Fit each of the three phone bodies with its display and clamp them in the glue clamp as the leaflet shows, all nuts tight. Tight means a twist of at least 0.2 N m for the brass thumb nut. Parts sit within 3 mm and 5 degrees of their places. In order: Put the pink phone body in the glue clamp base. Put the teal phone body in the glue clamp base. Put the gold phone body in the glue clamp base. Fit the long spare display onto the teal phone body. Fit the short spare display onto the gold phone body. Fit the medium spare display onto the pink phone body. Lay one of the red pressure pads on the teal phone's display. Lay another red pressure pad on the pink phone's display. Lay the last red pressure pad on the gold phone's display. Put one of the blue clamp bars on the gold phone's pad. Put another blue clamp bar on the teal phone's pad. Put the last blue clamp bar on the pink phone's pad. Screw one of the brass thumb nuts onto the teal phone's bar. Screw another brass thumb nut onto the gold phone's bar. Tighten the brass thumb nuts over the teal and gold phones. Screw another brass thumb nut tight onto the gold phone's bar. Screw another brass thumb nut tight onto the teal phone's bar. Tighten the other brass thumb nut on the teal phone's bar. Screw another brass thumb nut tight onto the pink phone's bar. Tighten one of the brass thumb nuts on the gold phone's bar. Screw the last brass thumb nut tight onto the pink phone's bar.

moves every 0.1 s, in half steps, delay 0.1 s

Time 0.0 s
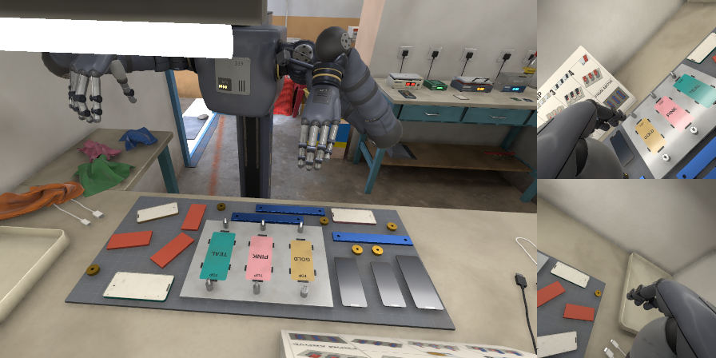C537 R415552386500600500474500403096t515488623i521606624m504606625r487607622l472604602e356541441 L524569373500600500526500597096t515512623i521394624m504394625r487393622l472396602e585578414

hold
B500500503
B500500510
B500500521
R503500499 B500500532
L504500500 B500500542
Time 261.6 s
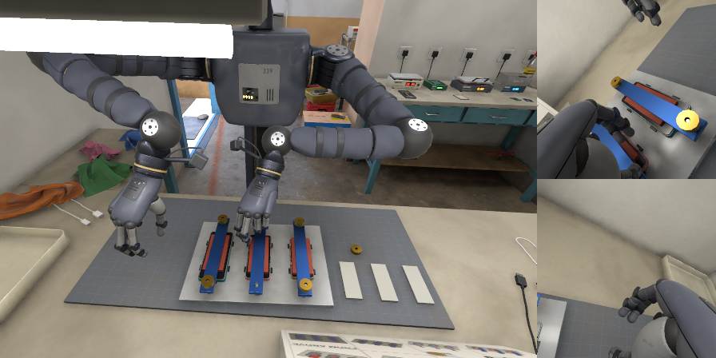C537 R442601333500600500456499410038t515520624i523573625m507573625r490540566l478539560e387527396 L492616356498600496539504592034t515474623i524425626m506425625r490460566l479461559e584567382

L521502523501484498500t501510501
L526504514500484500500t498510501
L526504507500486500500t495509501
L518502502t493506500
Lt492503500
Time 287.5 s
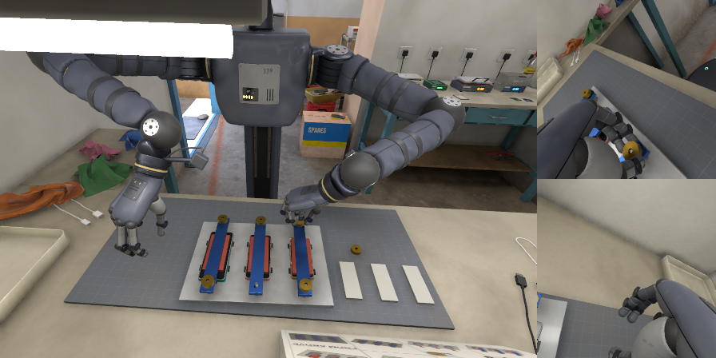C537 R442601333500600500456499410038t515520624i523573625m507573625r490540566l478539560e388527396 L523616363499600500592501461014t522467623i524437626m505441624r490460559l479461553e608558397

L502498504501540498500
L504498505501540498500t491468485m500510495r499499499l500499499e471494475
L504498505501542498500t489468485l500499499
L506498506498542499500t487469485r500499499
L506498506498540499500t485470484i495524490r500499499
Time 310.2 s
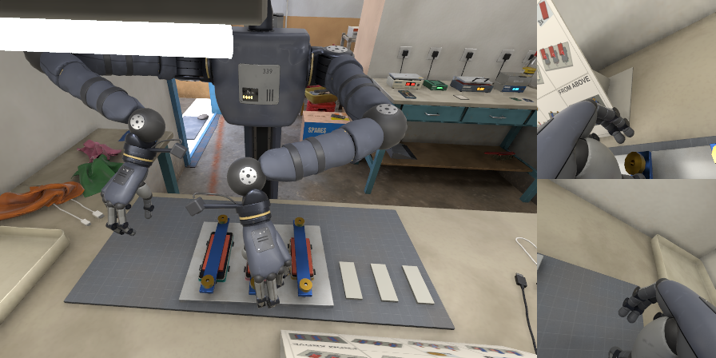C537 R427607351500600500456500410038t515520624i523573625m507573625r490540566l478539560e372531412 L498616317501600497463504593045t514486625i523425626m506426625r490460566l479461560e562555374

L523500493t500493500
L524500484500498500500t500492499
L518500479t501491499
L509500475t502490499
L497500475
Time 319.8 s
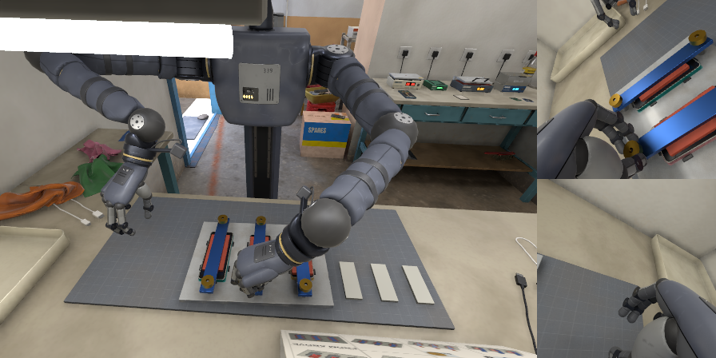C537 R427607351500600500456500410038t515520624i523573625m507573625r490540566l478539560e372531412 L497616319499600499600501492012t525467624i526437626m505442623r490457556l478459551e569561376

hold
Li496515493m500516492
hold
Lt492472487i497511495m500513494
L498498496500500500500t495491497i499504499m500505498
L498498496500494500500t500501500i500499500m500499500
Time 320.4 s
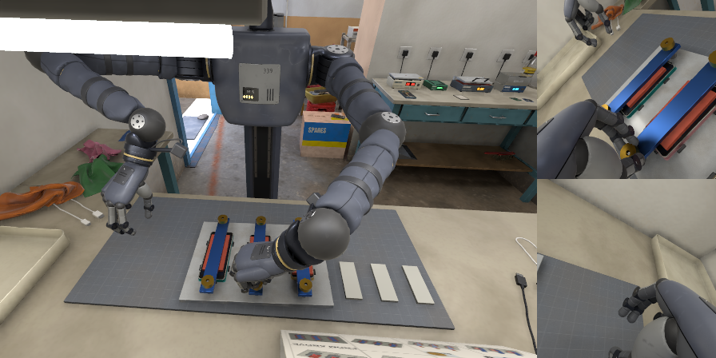C537 R427607351500600500456500410038t515520624i523573625m507573625r490540566l478539560e372531412 L497616321499600500597501474011t523465624i525441624m505438625r490457556l478459551e563560375

L498500496500476500500t499502500i500499500m500498500
L499500497501456498500t499503500i500498500m500496500
L501500498501434498500t498503500i500497500m500495500
L501500498499420497500t494511500i500489500m501490500r500502504l500500503e565476513
L502500501500418500500t492512500i500487500m501493501r500501504l500501503
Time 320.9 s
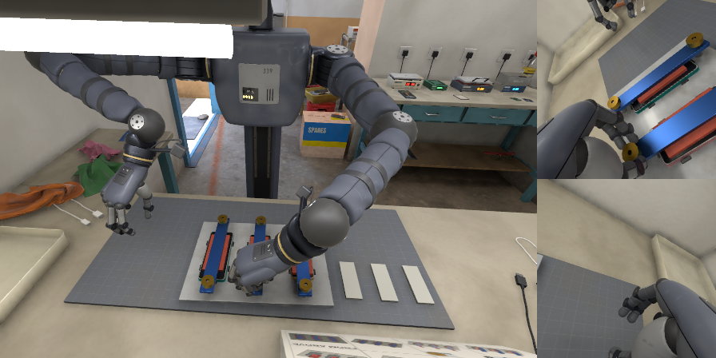C537 R427607351500600500456500410038t515520624i523573625m507573625r490540566l478539560e372531412 L497616320500600500600500504020t524471624i526437625m505434625r490457556l478459551e572560376

L501500503499424502500t494508500i498492500r500502507l501502506
L498500503499428502500t497502500e523476505
L498500503502430501500i499501500r499500503l500500503e511502505
L499500502502434501500t499499500r500500502l500500502e501532506
L501500498500456500500r500500502
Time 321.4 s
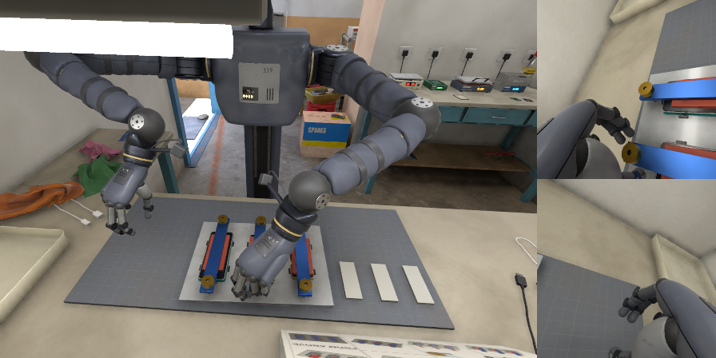C537 R427607351500600500456500410038t515520624i523573625m507573625r490540566l478539560e372531412 L497616320500600500574500567039t516481624i524426625m506427626r490460563l479460557e581554378

hold
Lr500500501l500500501
L500500500500500500500
hold
Lt500497500i500503500m500504499
Lt500496500i500504500m500506499
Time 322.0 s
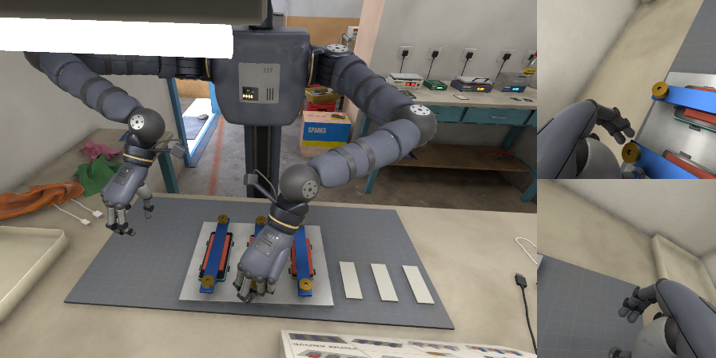C537 R427607351500600500456500410038t515520624i523573625m507573625r490540566l478539560e372531412 L497616320500600500560500580038t515480624i524427625m506427626r490460566l478461559e581557379

L500500500500504500500t500496500i500504500
Lt500496500i500504500m500504500
L500500500500504500500t500496500i500504500m500504500
L500500500500506500500t500496500i500504500m500504500
L500500500500510500500t500496500i500504500m500504500
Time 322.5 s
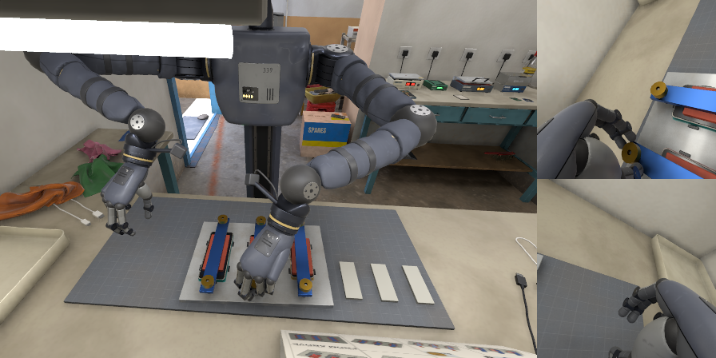C537 R427607351500600500456500410038t515520624i523573625m507573625r490540566l478539560e372531412 L497616320500600500563500578025t516474624i524434625m506435625r490460566l478461559e581557379

L500500500500522500500t499496500i500504500m500504500
L500500500500532500500t499501500i500505500m500501500
L500500500500538500500i500505500m501499500
L500500500500540500500t501487497i499505498m500505498r500500499l500500499
L502500501500540500500t503472491i497512495m500512495r500500497l500500497
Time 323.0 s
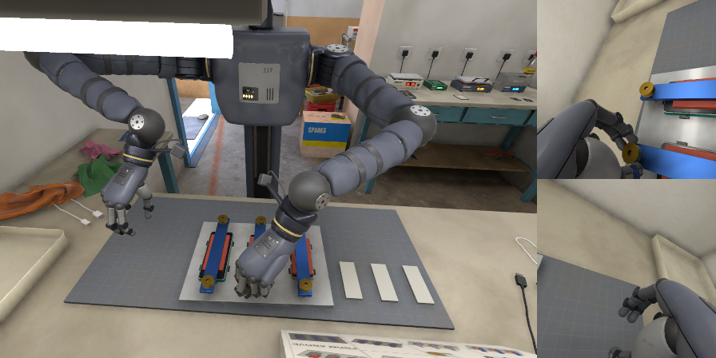C537 R427607351500600500456500410038t515520624i523573625m507573625r490540566l478539560e372531412 L496616320500600500580500560021t515473624i524438626m506437625r490460566l478461559e581558379

L502500501500540500500t503466486i497516493m499515493l501500497
L499500502499540502500t502474490i498515495m499512495r500500497
L499500502500540500500r500500497l501499498
L497500501500540500500t500473489i497516494m500512494l501499498
L497500501500540500500t498470487i496518493m500514493r500500497l500500498
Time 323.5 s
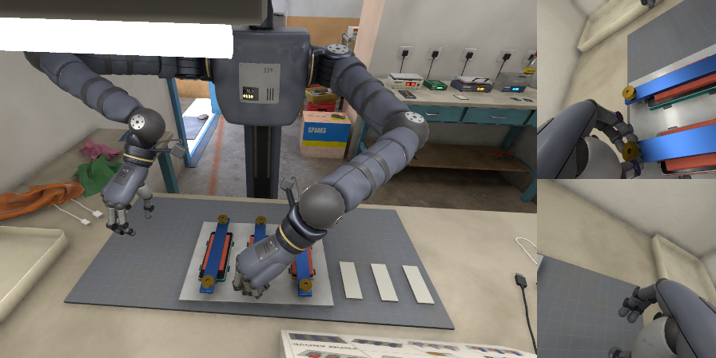C537 R427607351500600500456500410038t515520624i523573625m507573625r490540566l478539560e372531412 L497617320500600500596500528015t519469624i525438625m505440624r490460561l479460555e578561379

L499500502500540500500t497466484i496519492m500514493l500500498
R499500502 L498500503500540500500r500499497l500500498
L498498503500540500500t495466484i497520492l500499498
L498498503500542500500t493467484m502512494
L500498504498542499500t491467484i496521491m502511494r499499499l500499499
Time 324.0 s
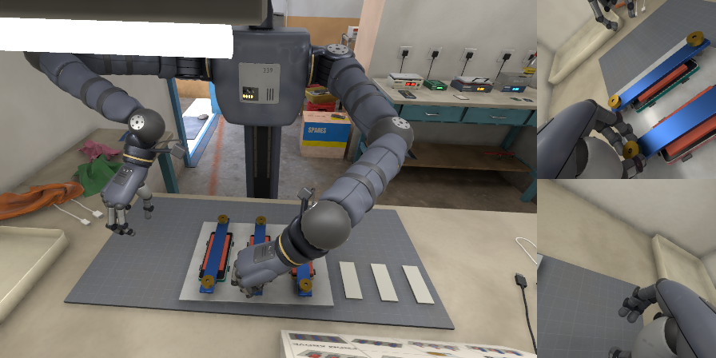C537 R427607351500600500456500410038t515520624i523573625m507573625r490540566l478539560e372531412 L497617319499600500600501493012t524467623i524437626m504444623r490459557l479459552e570563377

R501498503 L500498507498542499500t488467484i496522491m501510495r499499499l500499499
L500498507499542497500
L499498509501542498500t483469485i498525490m501508496r500499499
L501498510501528498500t481469484i498526489
L502498511499514497500i497525489m501505496
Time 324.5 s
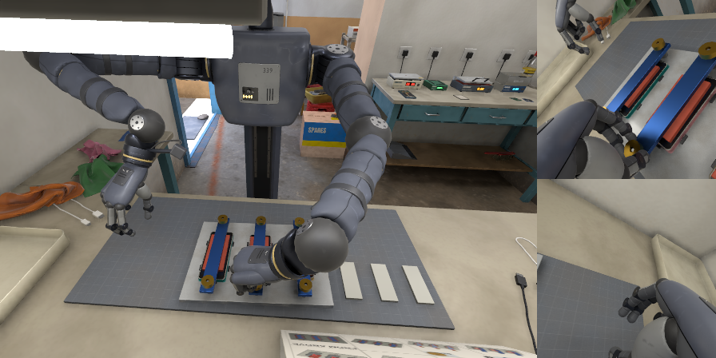C537 R427607351500600500456500410038t515520624i523573625m507573625r490540566l478539560e372531412 L496617319498600501592502460011t530466623i525434626m505446623r490458556l478458551e556562374

Lt481466483i495521492m500506496
Li494524490m500506497
Lt486472488i497520493m500507497
L503498499t494490497i500508498m500504498
R500500500 Lt502501500i501500500m500502499
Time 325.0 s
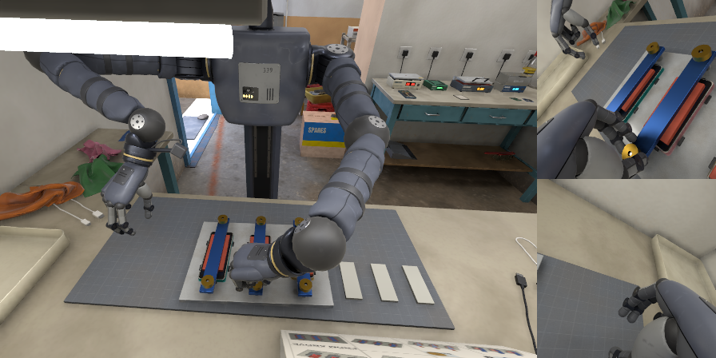C537 R427607351500600500456500410038t515520624i523573625m507573625r490540566l478539560e372531412 L496616320498600500591502458014t526467623i524434626m505442624r490457556l478458551e555562374

Lt501503500i501498500m501500499
L504494500t500504500i501497500m501498500
L503486502t499504500i500496500m500497500
L502478501t494510501i500492499m500488500r500502503l500500502
L502482501t491508501i499495499m501486500r500502506l501502505
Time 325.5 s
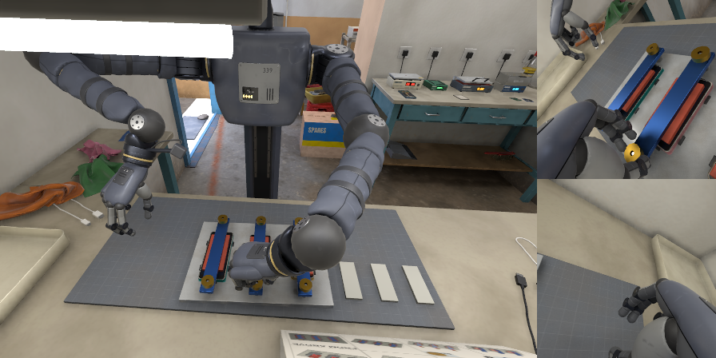C537 R427607351500600500456500410038t515520624i523573625m507573625r490540566l478539560e372531412 L496615320499600500590501457024t528472623i525430626m505438624r490457556l478458551e555561374

Lt491506501i499498499m501490501r500502506l500501503
Lt493502500m501497501r500500502l500502505
Lr500500502
L502498501r500500502l501501503
L512488503t499500500r500501503l501500502e517490496
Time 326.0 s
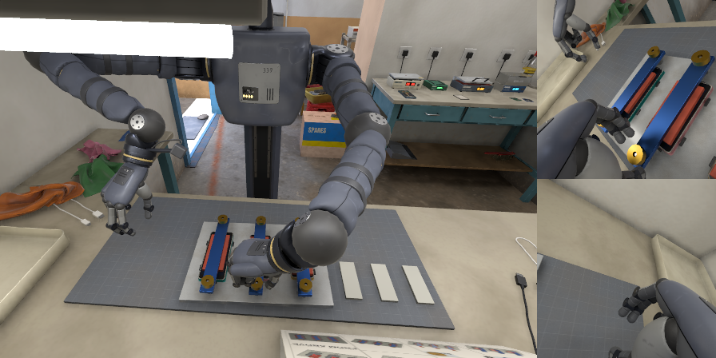C537 R427607351500600500456500410038t515520624i523573625m507573625r490540566l478539560e372531412 L497613320499600500590501457038t516480624i524426625m506426625r490460563l478461558e555560374

L526478504t499500500r500500502e534484498
L548472509r500500502
L571468514
L588468518
L594472517
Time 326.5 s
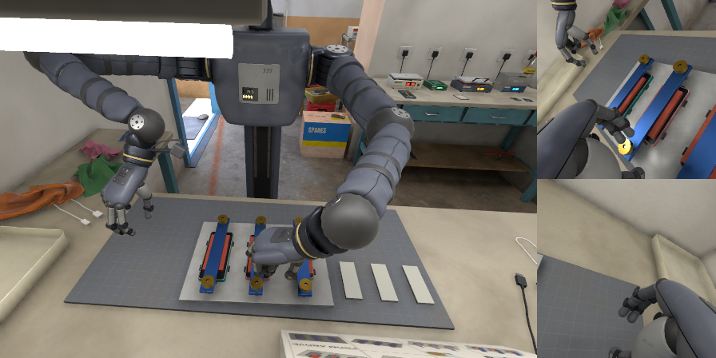C537 R427607351500600500456500410038t515520624i523573625m507573625r490540566l478539560e372531412 L509607322499600500590500457038t515480624i524426625m506427625r490460566l479461560e567558375

L598476517
L600476518e575486524
L600480518
L600484518
L593492518
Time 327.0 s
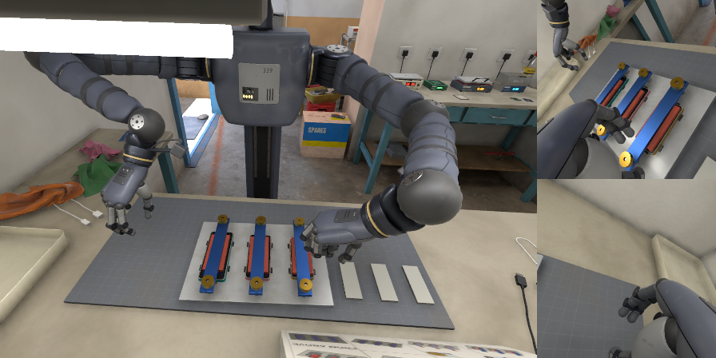C537 R427607351500600500456500410038t515520624i523573625m507573625r490540566l478539560e372531412 L535600328499600499590500457038t515480624i524426625m507427625r490460566l479461560e589555382

L585494516
L564502512
L542510508
L518510505
L506504502e503494499
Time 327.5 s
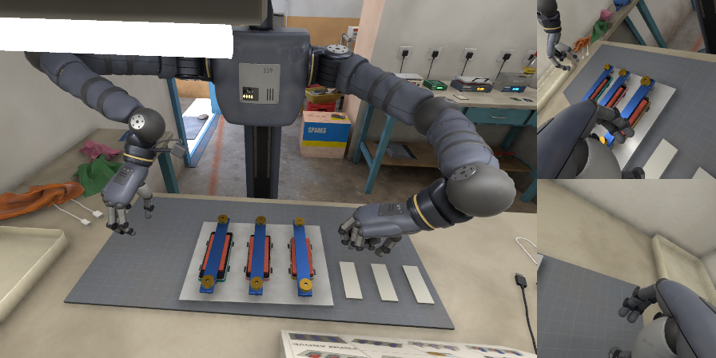C537 R427607351500600500456500410038t515520624i523573625m507573625r490540566l478539560e372531412 L552601331499600500590501457038t515480624i524426625m507427625r490460566l479461560e600556389

hold
hold
hold
hold
hold
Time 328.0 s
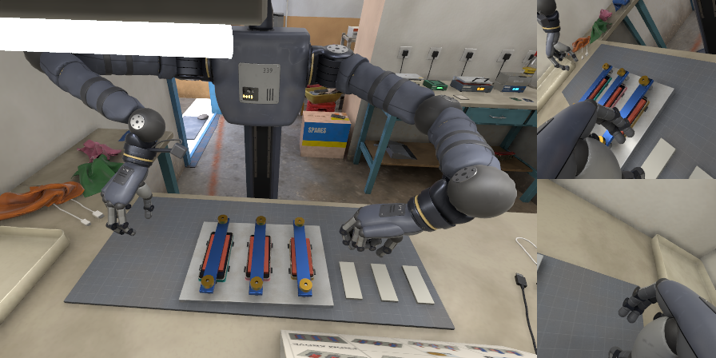C537 R427607351500600500456500410038t515520624i523573625m507573625r490540566l478539560e372531412 L552601331499600500590501457038t515480624i524426625m507427625r490460566l479461560e600555390

hold
hold
hold
hold
hold
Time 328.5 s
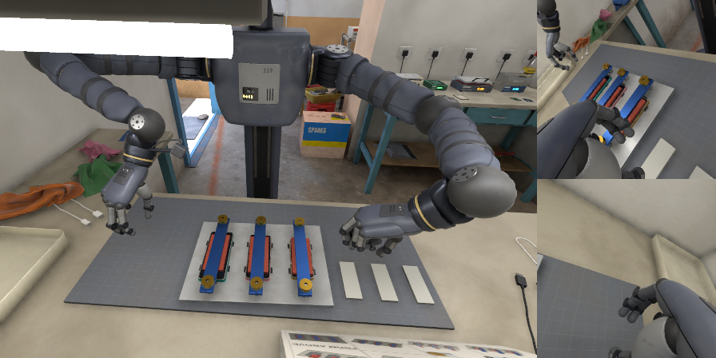C537 R427607351500600500456500410038t515520624i523573625m507573625r490540566l478539560e372531412 L552601331499600500590501457038t515480624i524426625m507427625r490460566l479461560e600555390

done
